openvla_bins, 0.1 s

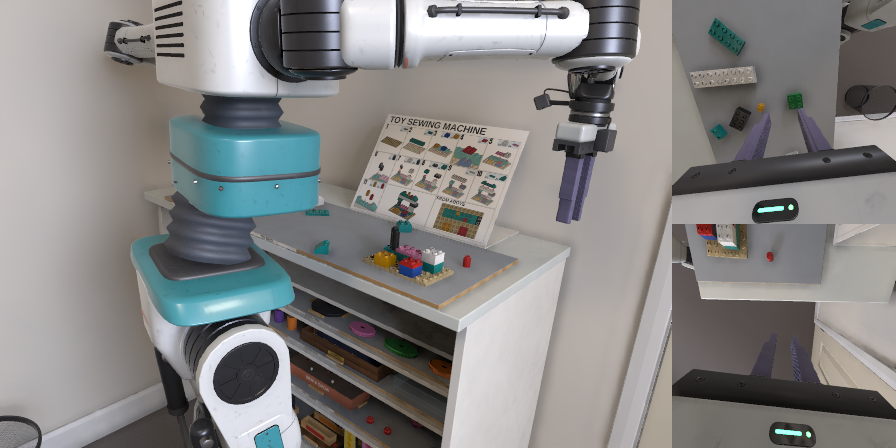R 426 -17 910, -5 95 30, 76 -16 63, 26. L -225 -115 1348, -4 95 30, -63 21 -75, 50. Base. Camera 395, 5 -95 -30

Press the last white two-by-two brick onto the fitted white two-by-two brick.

128 128 128 128 128 128 53 114 126 139 127 121 126 100 128 128 128
